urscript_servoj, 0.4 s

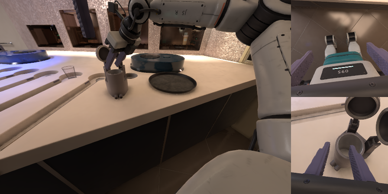R joints -38 139 56 91 -71 53 -155, 619 -192 194, 65 23 -72, 34 -94 0, 46. L joints 157 0 -106 57 -24 115 -118, 305 -6 331, 0 0 -100, 0 -100 0, 128. Torso joints 237. Camera 143 -51 325, 68 -48 -56, -57 -82 0
servoj([-0.6702, 2.4306, 0.9825, 1.5861, -1.2370, 0.9309, -2.6978]) # right
rq_move(164) # right
servoj([2.7460, 0.0081, -1.8446, 0.9897, -0.4242, 2.0071, -2.0536]) # left
rq_move(0) # left
set_torso([0.237])

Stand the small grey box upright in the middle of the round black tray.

servoj([-0.6888, 2.4346, 0.9690, 1.5908, -1.2542, 0.9003, -2.6882]) # right
servoj([2.7452, 0.0080, -1.8446, 0.9885, -0.4243, 2.0077, -2.0540]) # left
